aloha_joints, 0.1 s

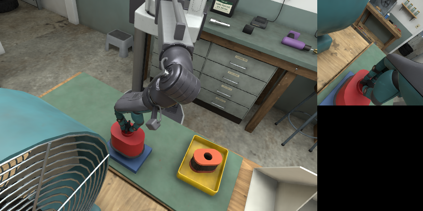R joints -17 91 287 -35 -106 110, 782 113 155, 0 -1 -100, -14 -99 1, 9, tips 15 35 122, 24 58 122, 6 59 123, -8 29 65, -17 31 56. Torso joints 706. Camera 1111 240 610, -70 -10 -71, -28 95 13
[-0.298, 1.583, 0.287, -0.604, -1.844, 1.921, 0.09, 0.015, 0.035, 0.122, 0.024, 0.058, 0.122, 0.006, 0.059, 0.123, -0.008, 0.029, 0.065, -0.017, 0.031, 0.056, 0.706]

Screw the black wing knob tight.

[-0.297, 1.584, 0.286, -0.603, -1.844, 1.918, 0.00, 0.015, 0.040, 0.120, 0.024, 0.056, 0.122, 0.006, 0.057, 0.122, -0.008, 0.029, 0.065, -0.016, 0.031, 0.057, 0.706]
